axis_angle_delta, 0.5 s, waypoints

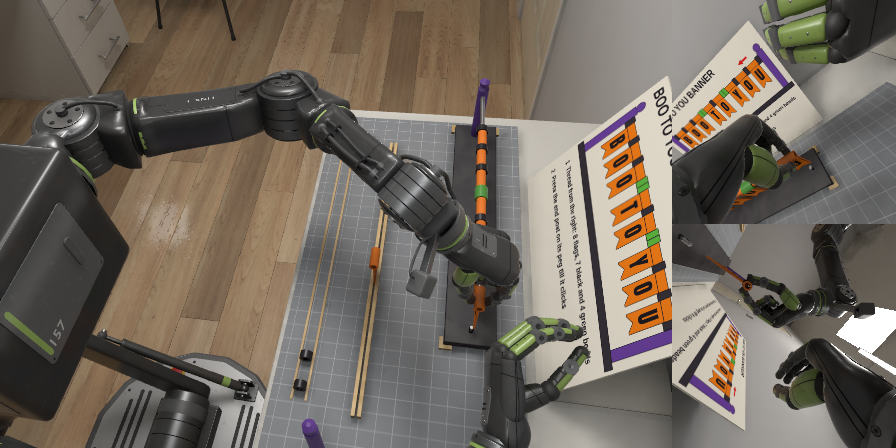R 734 7 238, 83 55 12, -56 79 27, 6, tips 15 36 124, 21 58 125, 4 58 125, -13 58 122, -28 60 109. L 647 114 133, 0 0 -100, -100 -1 0, 3, tips 16 -33 124, 17 -57 125, 6 -45 63, -10 -43 56, -22 -42 51. Base. Camera 561 -283 844, -16 57 -81, 98 17 -7

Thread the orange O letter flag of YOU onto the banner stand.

right position: 0.0 0.0 0.0; rotation: -0.95 0.28 -0.15 0.1; gripper: 0.7; index: 0.0 -0.1 0.0; middle: 0.0 0.0 0.0; ring: 0.0 0.0 0.0; little: 0.0 0.0 0.0
left position: 0.0 2.8 0.0; gripper: 0.0; thumb: 0.1 -1.0 -0.3; index: 0.1 1.0 -0.4; middle: 0.0 0.0 0.0; ring: 0.0 0.0 0.0; little: 0.0 0.0 0.0
base: 0.0 0.0 0.0
